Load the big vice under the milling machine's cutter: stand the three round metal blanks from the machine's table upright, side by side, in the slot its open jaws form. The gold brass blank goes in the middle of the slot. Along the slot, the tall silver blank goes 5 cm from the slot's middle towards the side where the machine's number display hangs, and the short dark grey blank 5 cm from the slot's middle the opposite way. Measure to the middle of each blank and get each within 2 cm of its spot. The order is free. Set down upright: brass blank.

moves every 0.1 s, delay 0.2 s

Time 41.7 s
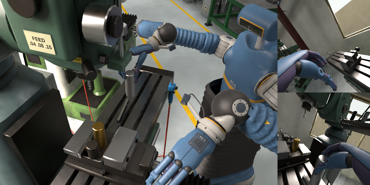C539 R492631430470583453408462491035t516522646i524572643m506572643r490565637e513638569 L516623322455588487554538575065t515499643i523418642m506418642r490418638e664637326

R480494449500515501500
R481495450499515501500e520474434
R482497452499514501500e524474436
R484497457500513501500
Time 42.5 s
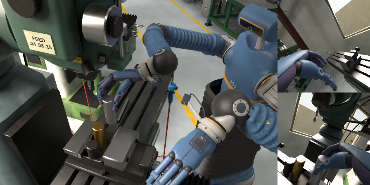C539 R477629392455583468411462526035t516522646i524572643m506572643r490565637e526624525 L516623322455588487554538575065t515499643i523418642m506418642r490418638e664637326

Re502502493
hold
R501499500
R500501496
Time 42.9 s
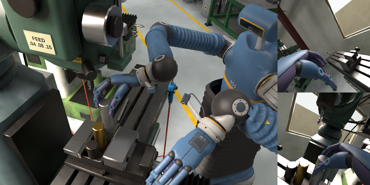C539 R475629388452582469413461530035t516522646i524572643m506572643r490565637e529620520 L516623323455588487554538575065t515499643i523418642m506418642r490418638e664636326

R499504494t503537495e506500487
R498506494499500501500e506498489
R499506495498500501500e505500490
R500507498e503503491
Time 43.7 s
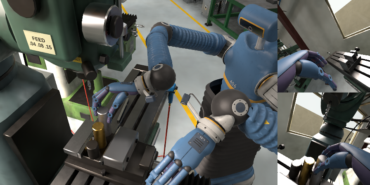C539 R474636384452582468413461531035t516522646i524572643m506572643r490565637e530620518 L516623323455588487554538575065t515499643i523418642m506418642r490418638e664636326

R501501502
R501499502
hold
hold
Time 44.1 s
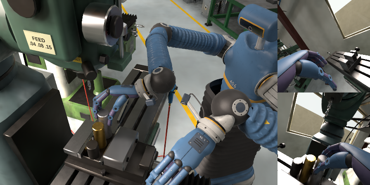C539 R474637384452582468413461531035t516522646i524572643m506572643r490565637e530621518 L516623322455588487554538575065t515499643i523418642m506418642r490418638e664636326

R501499501t501518499i498485496m500491497
Rt499500500i500499500m500499500
Rt500499500i500501500m500501500r500501500
hold
Rt501500500i500500499r500502500
R500499502i500500499m500500499r500502500
Rt500495500i500504500m500504500r500506500
Rt499487498i499507499m500508499r500512500
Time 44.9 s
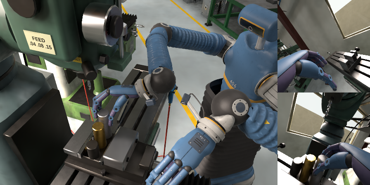C539 R474638384452582468413461531041t516519646i524575643m506575643r490566638e530621518 L516623323455588487554538575065t515499643i523418642m506418642r490418638e664636326

Rt499480497i499509499m500511499r500514500
R501498501499500500500i499505499m500506499
Rt500493499i500501500m500501500
Rt500501500i500498500m500497500
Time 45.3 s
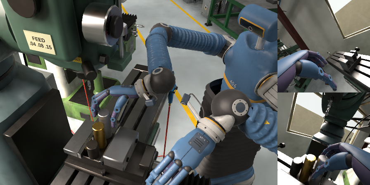C539 R474638384452582468413461531065t515503644i523583642m506584642r489580638e530621518 L516623322455588487554538575065t515499643i523418642m506418642r490418638e664636326

Rm500497500
hold
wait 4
R501488507t500497499i500502500m500502500r500503500
R502477512
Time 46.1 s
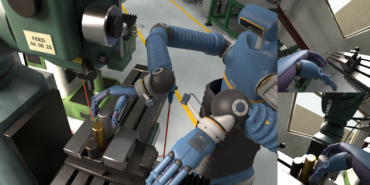C539 R474638384452581467413461531065t515501643i523582642m506582642r489582638e530621518 L516623323455588487554538575065t515499643i523418642m506418642r490418638e664636326

R509469515
R518468515t500499500
R533473511
R545480505e514475499
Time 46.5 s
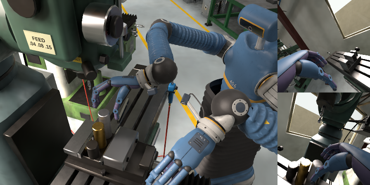C539 R477627389452581467413461531069t515499643i523583642m506584642r489585638e531615522 L516623323455588487554538575065t515499643i523418642m506418642r490418638e664636326

R550484503e516473496 L501498501
R550484503
R546487504e513483494
R541491505e517478496
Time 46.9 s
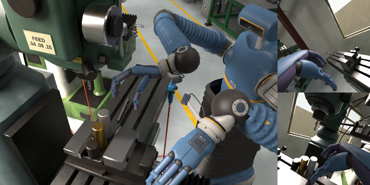C539 R497620390451581467413461531070t515499643i523583642m506584642r489585638e536604524 L516622322455588487554538575065t515499643i523418642m506418642r490418638e664636326

R534494506e515481496
R527495505
R515497504
hold
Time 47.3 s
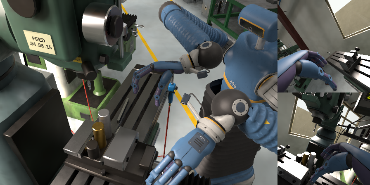C539 R512618392451581467413461531070t515499643i523583642m506584642r489585638e541596525 L516623323455588487554538575065t515499643i523418642m506418642r490418638e663637326

hold
hold
hold
hold
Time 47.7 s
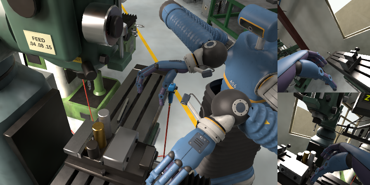C539 R513618392452581467413461531070t515499643i523583642m506584642r489585638e541596526 L516623322455588487554538575065t515499643i523418642m506418642r490418638e663637326

hold
hold
R501499501
hold
R501498502
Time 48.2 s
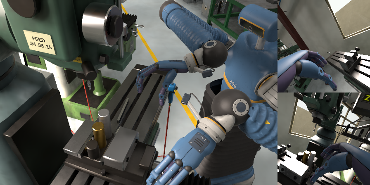C539 R513618392452581467413461531070t515499643i523583642m506584642r489585638e541596526 L516623322455588487554538575065t515499643i523418642m506418642r490418638e663637326

hold
hold
hold
hold
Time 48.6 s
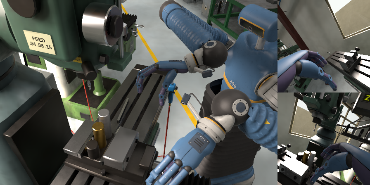C539 R513618392452581467413461531070t515499643i523583642m506584642r489585638e541596525 L516623323455588487554538575065t515499643i523418642m506418642r490418638e663637326

hold
hold
hold
hold
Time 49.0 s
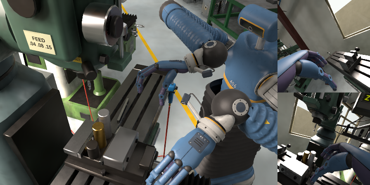C539 R513618392452581467413461531070t515499643i523583642m506584642r489585638e541596525 L516623323455588487554538575065t515499643i523418642m506418642r490418638e663637326

done
